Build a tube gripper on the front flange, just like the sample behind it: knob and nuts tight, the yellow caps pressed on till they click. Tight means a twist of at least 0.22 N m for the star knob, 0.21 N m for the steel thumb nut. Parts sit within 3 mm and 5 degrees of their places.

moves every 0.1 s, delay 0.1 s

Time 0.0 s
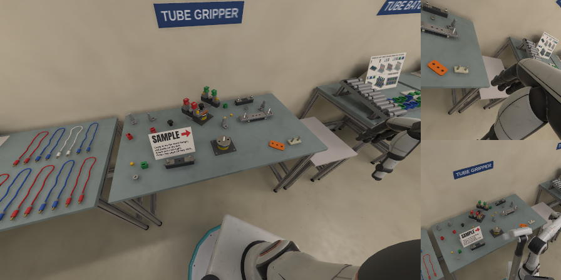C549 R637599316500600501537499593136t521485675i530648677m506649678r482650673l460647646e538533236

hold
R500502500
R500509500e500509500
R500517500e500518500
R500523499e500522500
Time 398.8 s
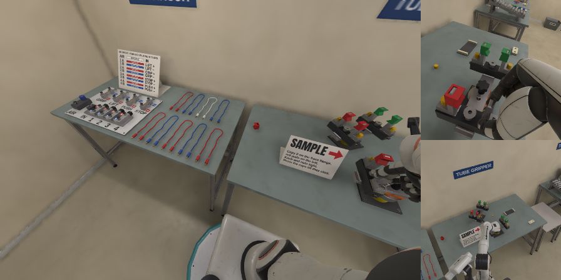C549 R661619304515592535592500461016t522540677i522590678m509564589r485561580l469560572e538533234

R500489500t500493500i500509500m500500506r501496505l501498505
R500480500t499495500m500496507r500497509l501497508
R502472500m499500508r500500506l500499505
R505469502500499501500i500501500m499500508r500500504l500499502
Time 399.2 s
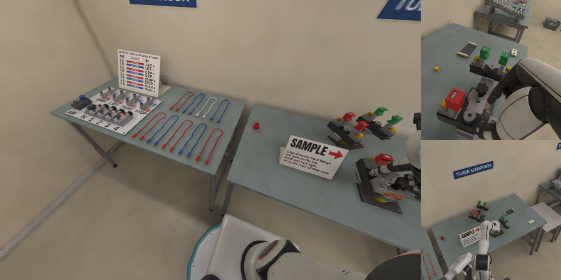C549 R661614304515592535592500461027t522533677i522598678m509563594r486557585l469557577e537533233

R509468506499497501500m500500508r500500503l501500502
R517475512497493501500r500500503l501500502
R526483518496490501500r500500503l501500502
R537495525495487502500t500501500m500500501r500500503l500500502
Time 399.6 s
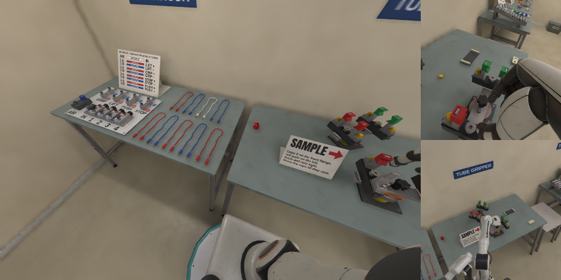C549 R664602306513593535593500464027t521532677i522600678m509562603r486558590l469556580e540532236

R545505529494484501500i499500500l500500502
R549512531494483500500r500499502l500500502
R550516531494482500500
R549520530494482499500l501499501
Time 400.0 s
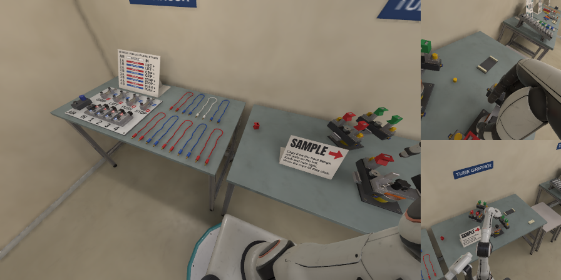C549 R684602319502597526599501489027t522533677i521600678m509562605r486557594l469556583e561533249

R547523531494483498500
R544526532495484497500
R542529532495484497500
R540530529496485497500
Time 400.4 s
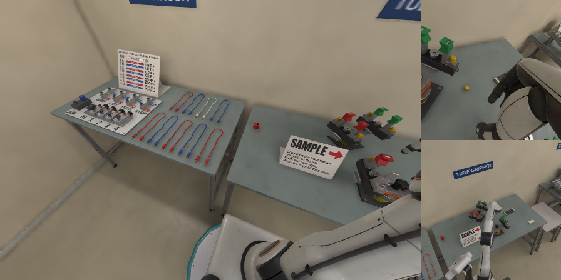C549 R704613332496599514599502516027t522533677i521600678m509562605r486557594l470555584e586543262

R540530527496485496500
R537532524497486496500
R533534522497488496500
R528533518498490496500
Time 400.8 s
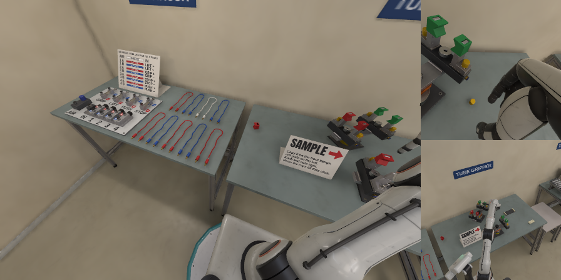C549 R721626344496600505592502539027t522533677i521600678m509562605r486557594l470555584e605561273

R521528515499492496500
R515524510499494497500
R509521505500497498500
R505516502
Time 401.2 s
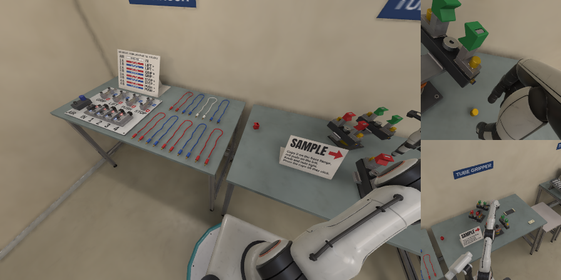C549 R731640350499600500586501551027t522533677i521600678m509562605r486557594l470555584e616579279

R501509499
R499504499501500499500
hold
hold
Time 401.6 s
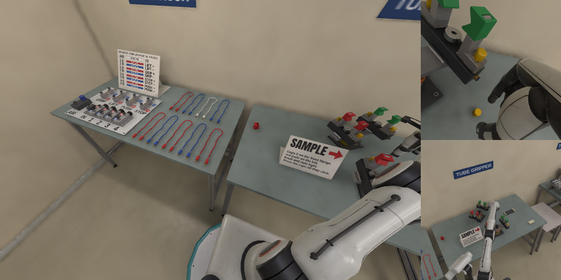C549 R733645351500600500586500552027t522533677i521600678m509562605r486557594l470555584e617580279

hold
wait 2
R498498500
hold
R498498499
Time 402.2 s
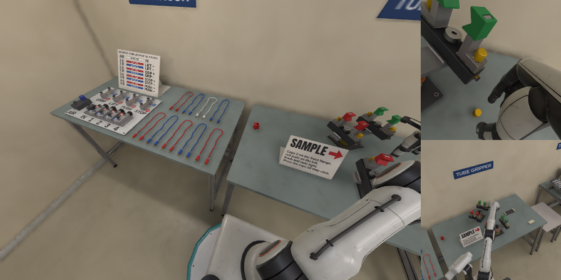C549 R733645351500600501586500552027t522533677i521600678m509562605r486557594l470555584e617580279

hold
hold
R500502502t500502500i500498500
R502506504t500503499i500497499r500500499
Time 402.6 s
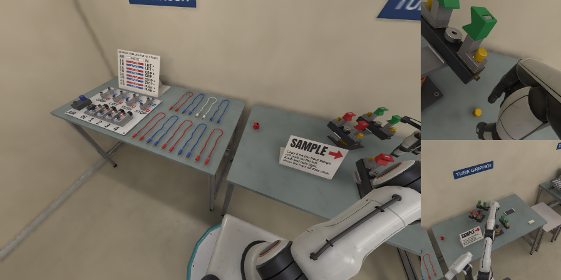C549 R733645351500600501586500552026t522533677i521600678m509562605r486557594l470555584e617580279

R502513504t500508498i501492498m500500498r500501497l500500498
R502516503500500499500t500502500i500498500m500500501r500501499l501500500
R501516502t500505499i500495499m500500499r500501498l500500499
R500514500t501509498i501490498m500500496r500500496l501501497
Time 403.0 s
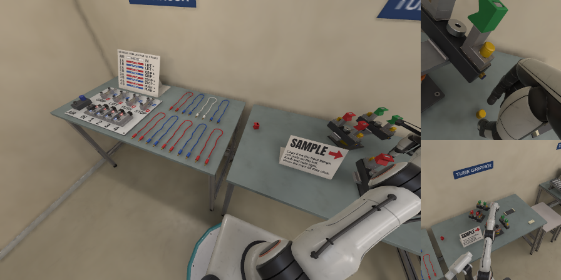C549 R734652353500600500586500552019t522538676i522596677m509561604r486557593l470555584e618584280

R499510500t500497501i500502501m499500501r500500501l500500501
R499505500i499506502
R499501500
Rr500500501
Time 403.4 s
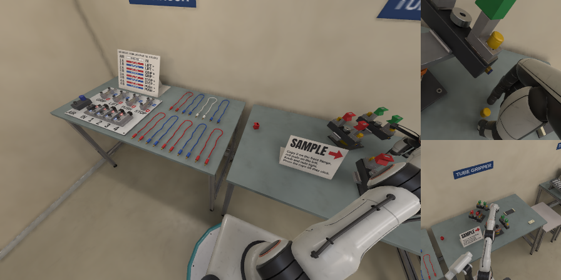C549 R734656353500600500586500552019t522538676i522596678m509561604r486557593l470555584e618585281

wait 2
Rt500506500i500494500
hold
Rt500506500i500494500
Rt500505500i500494500
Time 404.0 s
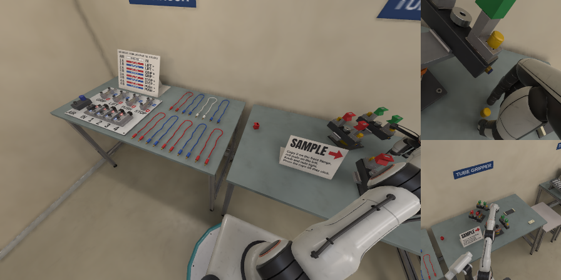C549 R734656353500600500586499552016t522540677i522593678m508561605r486557594l470555584e618585281

Rt500504500i500494500
Rt499505500i500493500
Rt499505500i500493500
Rt500505500i501493500
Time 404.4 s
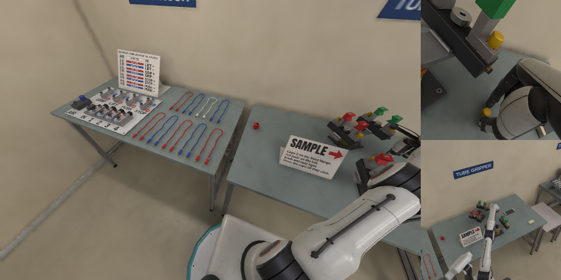C549 R734656353500600500586499552006t522546677i522586679m508561605r486557594l470555584e618585281

Rt500501499i500497499
Rt501507498i501492497m500500498r500500498l500500499
Rt502513496i502488495m501500495r500500496l501500496
Rt502517495i503485495r500500496l501501496
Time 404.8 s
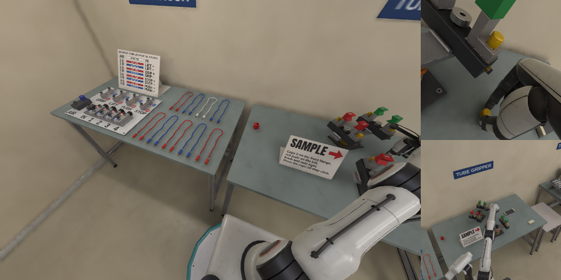C549 R734656353500600500586499552003t521547677i522582678m508562605r486557593l470555584e618585281

Ri502486495m500500495r500500496l501501496
Rm500500495r500500496l501501496
Rr500500496
Rm500500496r500501496l500501497
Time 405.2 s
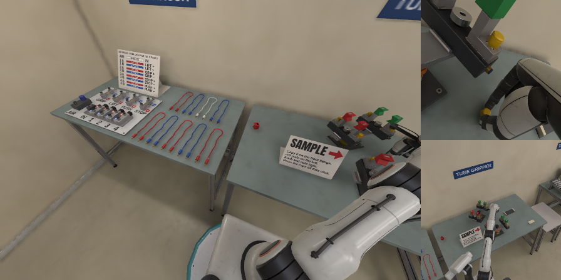C549 R734656353500600500586499552002t521548676i523581678m509562599r486557588l470556579e618585281

Rm500500496r500501496l500501497
R499496499
R499491499m500500496r499501497l500501497
R497483498500501500500
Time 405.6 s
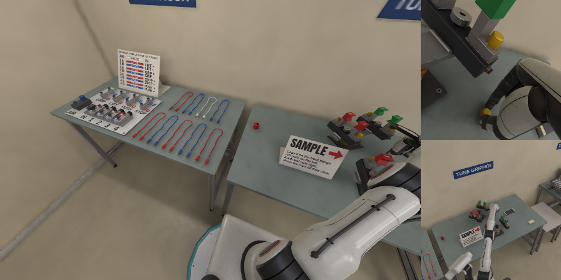C549 R734656353500600500586499552002t521548676i523581678m509562594r486558583l470558575e618585281

R493476496500502500500m500501497r499502498l500501498
R486470492500504500500
R478466485500507500500
R470462480500510500500m500501499r500502499
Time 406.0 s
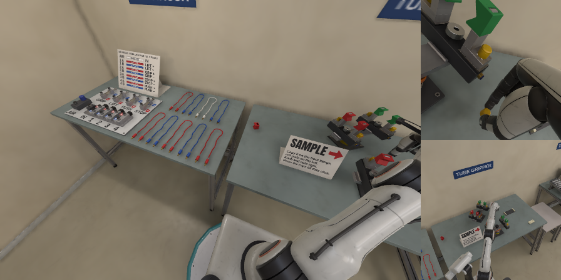C549 R731647351501600501587499549003t521548676i523581678m509563590r486560580l469559572e615577279

R464463477499511500500
R461464475498512501500
R460462471498514501500
R460461469499514501500
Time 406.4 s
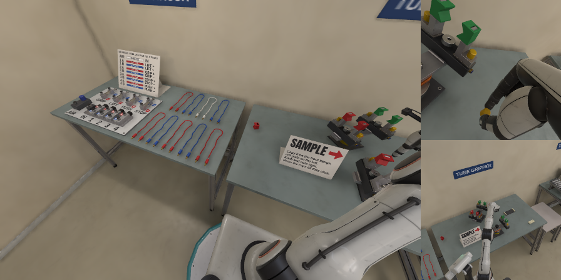C549 R717631341501600501594498533003t521548676i523581678m509564589r486561580l469559572e599555272

R457462468499514502500
R456464469498515502500
R455466471498516502500
R455468471498516502500
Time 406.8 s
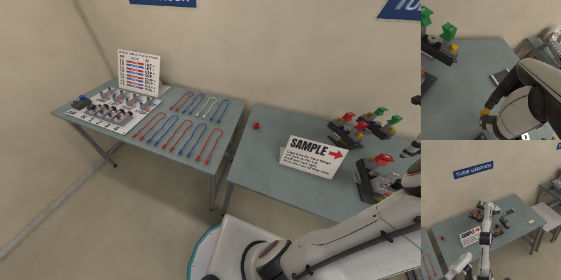C549 R699615328502600502599498511003t521548676i523581678m509564589r486561580l469559572e580541262

R456469470498515502500
R458472470498515502500
R459477471498516502500
R461484472498515502500
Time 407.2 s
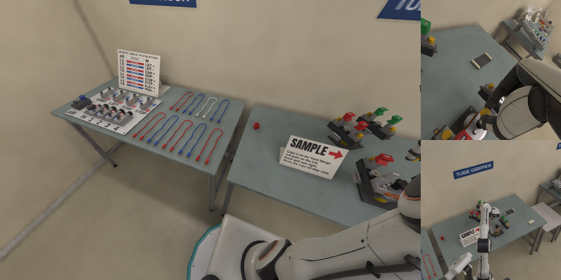C549 R682603317502600502599498490003t521548676i523581678m509564589r486561580l469559572e563534252

R463492475498513502500
R468500478498512503500
R474508482498509503500
R482517486498506502500
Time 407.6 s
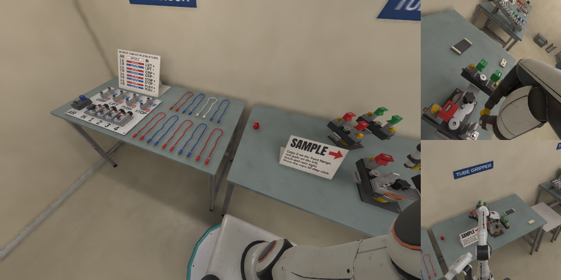C549 R664598304502600501594499466003t521548676i523581678m509564589r486561580l469559572e551532244

R490526491499504501500
R495529496
R498528499499500502500
R499523500499500501500
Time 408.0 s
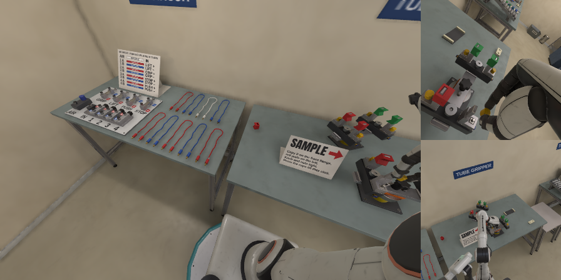C549 R659608300501600501592499461003t521548676i523581678m509564589r486561580l469559572e548532241

R500515500
R499508499
hold
hold
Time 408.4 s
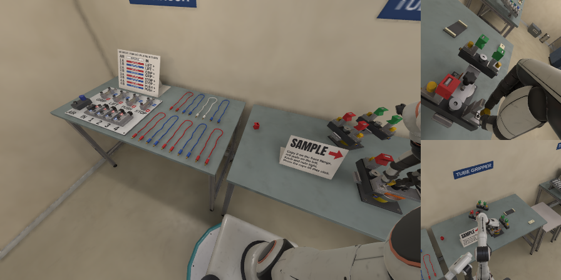C549 R658615299500600500592500461003t521548676i523581678m509564589r486561580l469559572e550532242

hold
hold
R500500500
R501500500
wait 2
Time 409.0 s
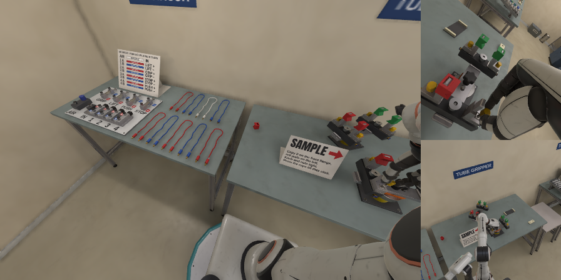C549 R659615299500600500592500461003t521548676i523581678m509564589r486561580l469559572e550532242

hold
R500501499
R500503499
R501505499
R501506499
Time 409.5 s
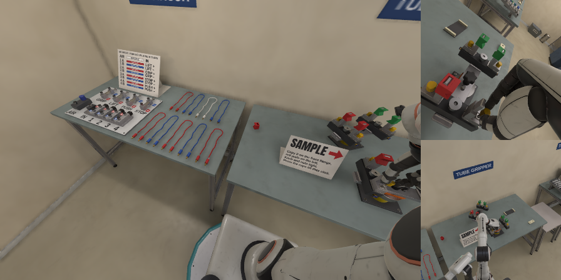C549 R659616299500600500592500461003t521548676i523581678m509564589r486561580l469559572e550532242

R500505499
R499504499
R499504500
R499504500
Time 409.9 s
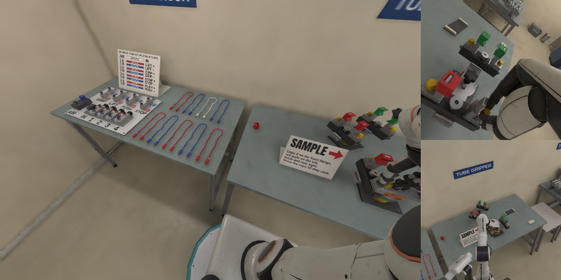C549 R659619299500600500592500461003t521548676i523581678m509564589r486561580l469559572e550532243

R500504500
R500505500i503485495
R500505499t501512496
R500503499
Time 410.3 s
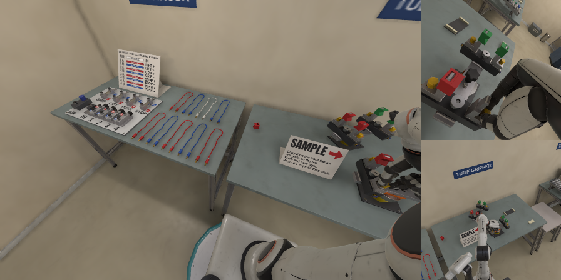C549 R659621299500600500592500461000t521551676i523579678m509564589r486562579l469559572e551532243

hold
R500500500t502514496
hold
hold
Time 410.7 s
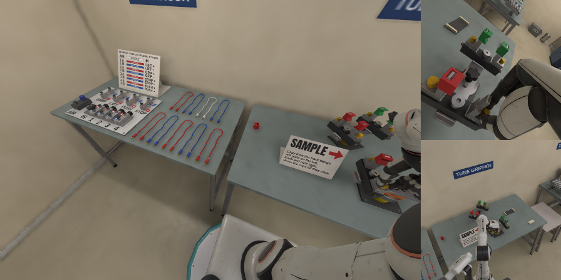C549 R659621299500600500592500461002t521549676i524580678m509564589r486562579l469559572e551532243

Rt502509497i501492497
Rt500502499i500498499
Rt500500499i500500499
Rt500499500i500501500
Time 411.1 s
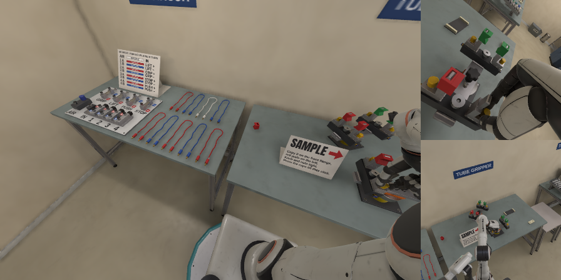C549 R659621299500600500592500461005t521547676i523582678m509564589r486562579l469559572e551532243

Ri500501500
Rt500499500i500502500
Rt501496500i499507500m500498504r500498503l500499502
Rt501495500m500497506r500498504l500498504
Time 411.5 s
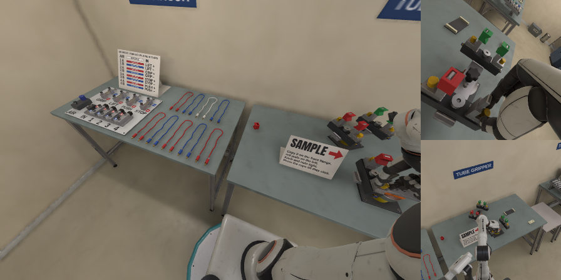C549 R659622299500600500592500461007t520546676i524583678m509564589r486562579l469559572e551532243

Rt501498500i499504500m500498511r500497509l500499506
Rt500501500i499501500m499501507r500499506l500499505
R500498500m499500504r500500505
R499494499m500500503r500500503l500500502
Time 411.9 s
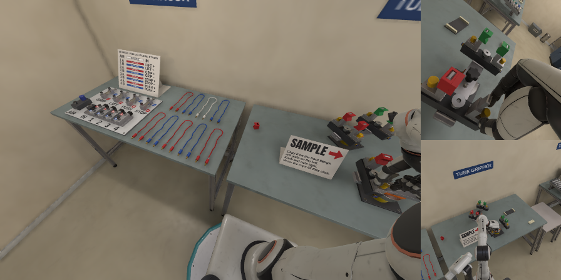C549 R659622299500600500592500461012t521543676i522590678m509562600r486559588l469557579e551532243

R499491499m500500503r500500503l501500502
R498490500m500500503r500500503l501500502
R495492502m500500503r500499502l501500502
R490496503m500500503r500499502l500500502
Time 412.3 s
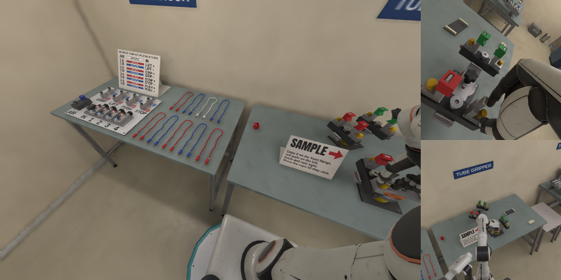C549 R659618299500600500592500461011t521543676i522590678m509561603r486559591l469557581e550532243

R488499504l500500502
R489500504r500499501l500499502
R492500502
Rl501499501
